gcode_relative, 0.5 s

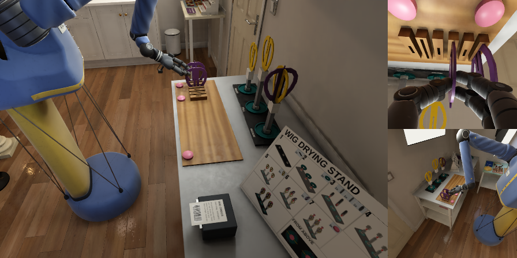R 714 -60 936, 79 -15 -60, 21 98 3, 0, tips 0 -9 176, 15 12 177, -15 12 177. Base. Camera 335 -1175 1556, 25 69 -68, 93 -37 -2

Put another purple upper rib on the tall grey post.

G91 G1 X-0.8 Y0.8 Z24.6 A0.0 B0.0 C0.0 S0.5
M100 (thumb) 0.0 1.9 -1.4
M100 (index) 0.0 -1.8 -0.9
M100 (middle) 0.0 -1.9 -0.6
